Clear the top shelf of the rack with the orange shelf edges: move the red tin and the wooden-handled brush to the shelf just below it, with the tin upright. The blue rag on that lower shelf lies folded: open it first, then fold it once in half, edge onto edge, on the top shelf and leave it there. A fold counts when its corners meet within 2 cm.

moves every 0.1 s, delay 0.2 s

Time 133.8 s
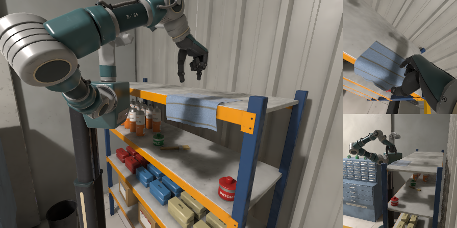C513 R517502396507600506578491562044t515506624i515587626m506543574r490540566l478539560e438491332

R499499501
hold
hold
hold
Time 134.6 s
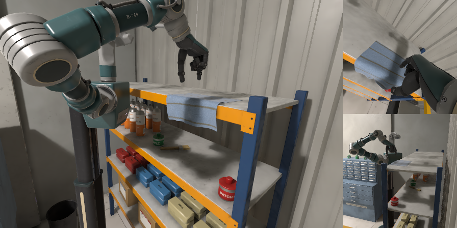C513 R517502396507600506578491562044t515506624i515587626m506543574r490540566l478539560e438491332

hold
R499500502499502500500
R503502506499507500500t500499500i500501500
R506504511499513501500t500497500i500503500
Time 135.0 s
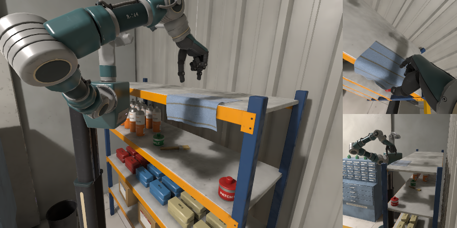C513 R517502396507600506578491561044t515506624i515587626m506543574r490540566l478539560e438491332

R508505513500517501500
R509504513500519501500t500498500e508492506
R509504513499519501500t500498500i500502500
R509505512499518501500t500497500i500503500
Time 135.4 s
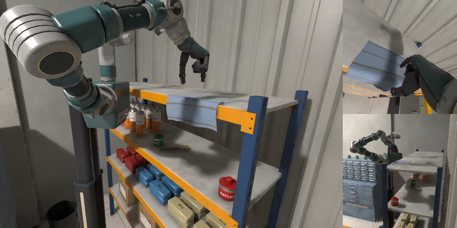C513 R520504399506600504589493545048t515504624i515590626m506543574r490540566l478539560e439487334

R508505513499518501500e510487510
R508505513500519501500t500497500i500503500e514490511
R509505513500519501500
R509505512500518501500t500497500i500503500
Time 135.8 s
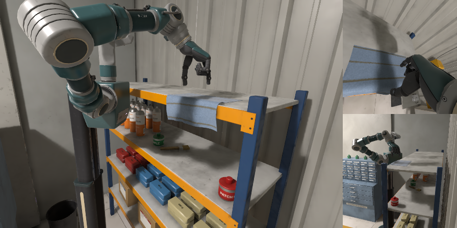C513 R524506405505600501599495516052t515501624i515593626m506543574r490540566l478539560e446480340

R509504513500518500500
R509504513500518501500t500497500i500503500
R509505513500518501500
R509505512500519501500t500497500i500503500
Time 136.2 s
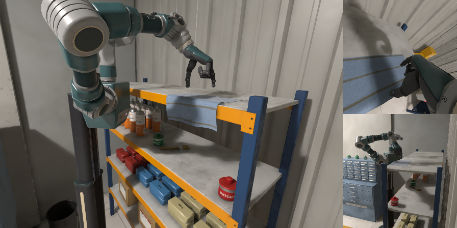C513 R528508409504600500600496493057t515498624i515596626m506543574r490540566l478539560e449475345

R509505512500519501500e512482525
R509505512500518501500t500497500i500502500
R508505513500518501500
R508505513500518501500t500497500i500502500
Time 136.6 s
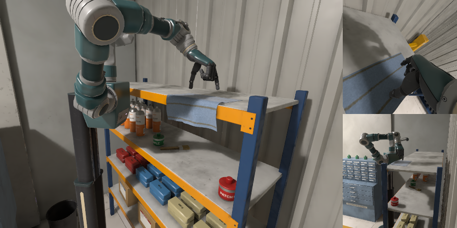C513 R533510413502600500594498466062t515495624i515600625m506543574r490540566l478539560e455468356

R509505512500518501500
R509505512501518501500t500498499i500502499
R509506512501518501500i500503499e514493528
R508507511500517500500t500499500
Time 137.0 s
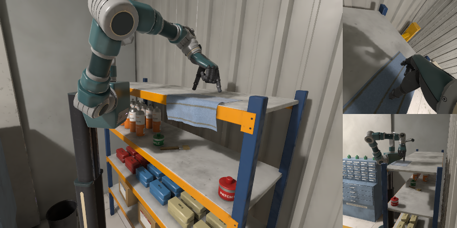C513 R537513418500600500582500442065t515491624i515600626m506543574r490540566l478539560e461463367

R504509508500511500500
R500511504
R498511500
R498509500500500500500
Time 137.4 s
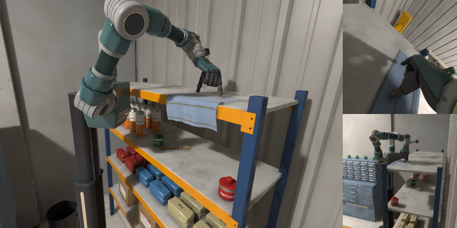C513 R540517422499600501568501427067t515490624i515601625m506543574r490540566l478539560e467461377

R499505502
hold
hold
Rt501500500i501501500
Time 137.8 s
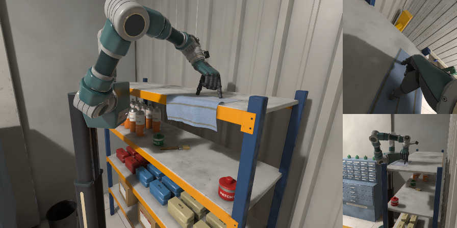C513 R540519421500600501568500427067t514490624i515602625m506543574r490540566l478539560e467461377

R500503502
R505503506
R511503509500501501500i501501500
R515504512500502501500t502500500
R517504513500502500500
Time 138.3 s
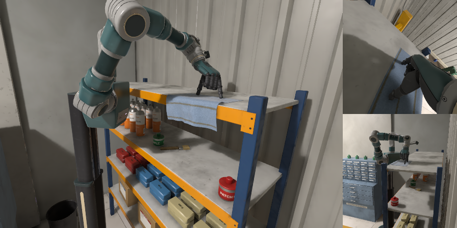C513 R541519422500600501568500427068t514490624i515603624m506543574r490540566l478539560e470462379

R517503513500502500500t502500500
R516503513500502501500
R516503513501502501500t502500500i501499500
R517503513501502500500t502500500i502499501e518512511
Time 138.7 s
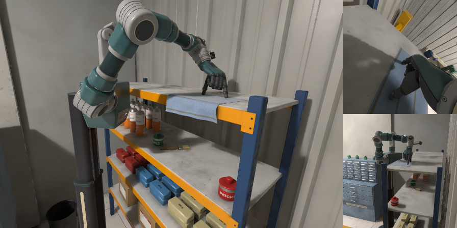C513 R548519426500600500565500424068t515491624i515604624m506543574r490540566l478539560e475464386

R516503513500502500500i502498501e518513511
R514504511500502500500
R508503508
hold
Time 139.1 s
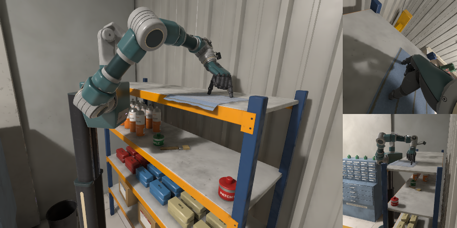C513 R555519430500600501563501422068t515491624i515604624m506543574r490540566l478539560e480467390

Rt501501500i501498501
Rt501502500
Rt501503500
Rt501504501i500497501
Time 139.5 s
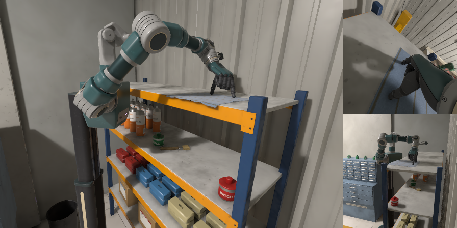C513 R557519432500600501562500421068t516491624i516604624m506543574r490540566l478539560e482468392

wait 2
R497492501500498501500t500503500i500496501
R494482498499496500500t499503501
R486479492497491497500t498500501
R478483487495486495500t499501501i499497500
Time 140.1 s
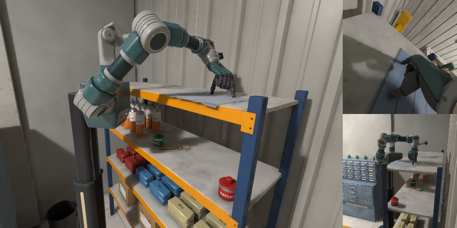C513 R557518432500600501563501422064t517494624i516602625m506543574r490540566l478539560e482467392

R474489483494484494500t499506501i499496501l501500499e473490468
R475495483494483494500t500501500i499498500l501500500e473493466
R476498483495483494500t500502500i500497500
R477498484495483493500t500501500i500497500
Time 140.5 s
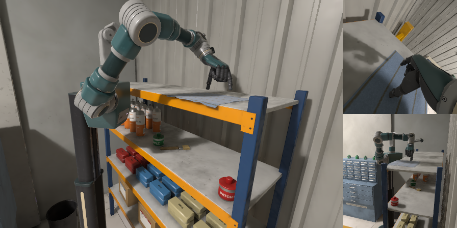C513 R550511426506600495575492434059t515496625i515597626m506543574r490540566l478539560e473463382

R476498484496483493500t500514501i500486501m500500498r500500498l500501498
R475498484496483493500t500502499i500498499m500501500r499500500l500501500
R475498483497484493500t500500499i500499499m500500501r500500501
R475498483497484492500t500498499i500501499m500500501r500500501l500500501e476528454
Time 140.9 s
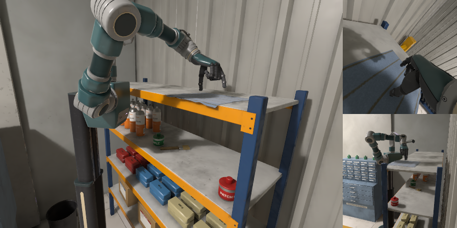C513 R541510418518598491588480456052t515500625i515592626m506543574r490540566l479539560e461464365

R475498483498483492500t500502500i500497500
R476498482498483492500t500504500i500495500
R476498482499483492500t500504500i500496500e470542458
R475498483499483492500i500495500e472551460
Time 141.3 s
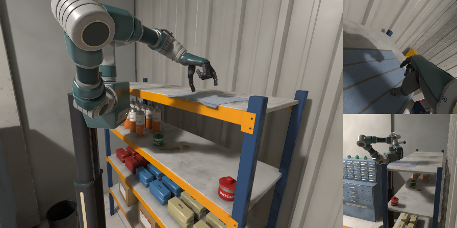C513 R530509409533594494593466483047t515503625i515588625m506543574r490540566l479539560e447477342

R476499482500484492500t500503500i500496500
R476499481500484492500t500506500i500495500
R476498482501483492500t500502500i500497500
R476498482501483492500t500511499i501488499m500500498r500500498l500500498
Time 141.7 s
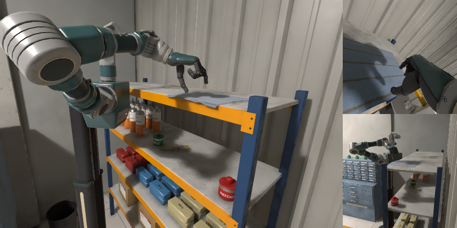C513 R522508402544590502590456503042t515506625i515583625m506543574r490540566l479539560e438493330

R477499483502483492500t500502500i500496500m499500500r500499500l500499500
R480501485502483492500t500503500i500497500m500500501r500500501
R486505491503484491500t500503500m500500501r500500501
R492509496504485490500i500499500
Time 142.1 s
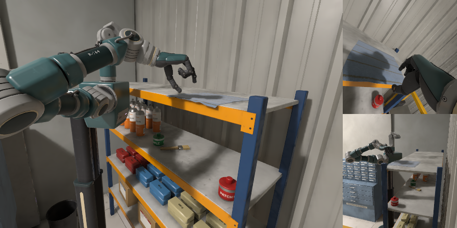C513 R512508394552584515581446523029t515514624i516574625m506544573r490540565l478539559e423517322

R498513503506486489500t500505500
R503516507507487488500t500503500i500496500
R507520511507487488500t501511498i501488498m500500498r500500498l501501498e487526505
R509521512507489489500t500501500i500499500m500500501r499500500l501501500
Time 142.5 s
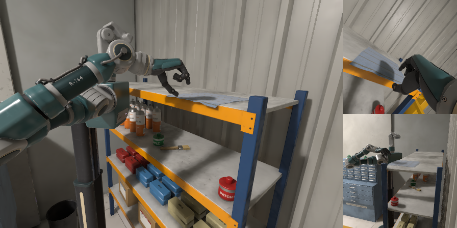C513 R509511393559572535563431536026t515518624i515575625m506543574r490540566l478538560e410536323

R510520511505493493500t499500500m500500501r500500501
R510518510502497497500t499497501i499506501r500500501l500500501
R506510508
hold
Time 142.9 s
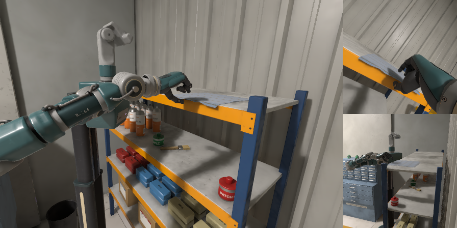C513 R513519397562561549549421537021t515521624i516571625m506543574r490540566l479539559e409541324

hold
hold
hold
hold
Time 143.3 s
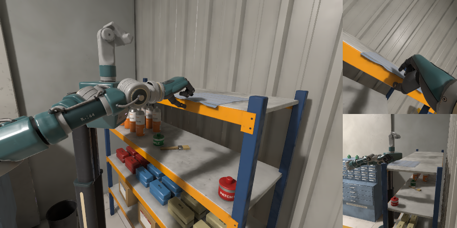C513 R514521398562561549548421538023t515520624i515573625m506543575r490540566l479539559e409539324

R499499503
hold
R499499503
hold
hold
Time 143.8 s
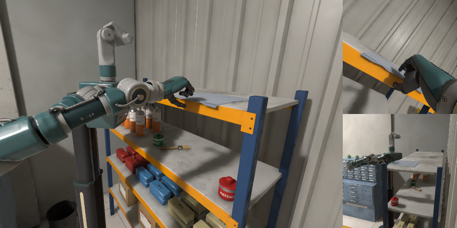C513 R514521398562561549548421538023t515520624i515573625m506543575r490540566l479539559e410539324

R504499506
R508499510t500502500i500498500
R508500509500500500500t500506499i500496499m500500499r500500499
Rt500503500i500498500r500501500
Ri500499500r500501500
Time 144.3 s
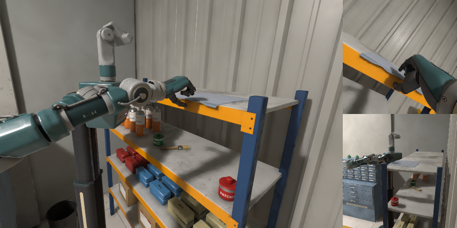C513 R517521400562561549548421538022t515521624i515572625m506543575r490540566l479539559e412535323

R497498502t500504499i500496499m500500499r500500499l500500499
R497498502t500504500i500496500m500500501r500499500l501500500
R498498502
R498499502t500502501i500498501r500500501l500500501
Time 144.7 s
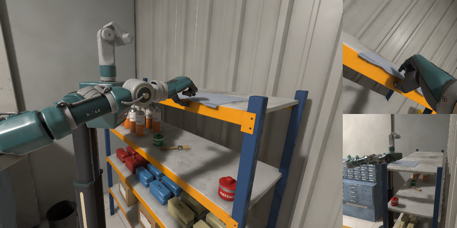C513 R517521400562561550548420537017t515524624i515570625m506543573r490541566l479539559e412535323

R497499501t500503500i500496500
Rt500504500i500496500
R497499501t500505500i500495500
R497499502i500496500
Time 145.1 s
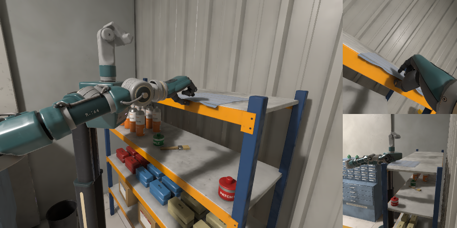C513 R516521400562561550548420537010t515529624i515566625m506543574r490540566l479539560e412536323

R497498502t500504500i500495500
R497497501t500504500i501495500
Rt500504500i501495500
R498498502t500504500i501495500
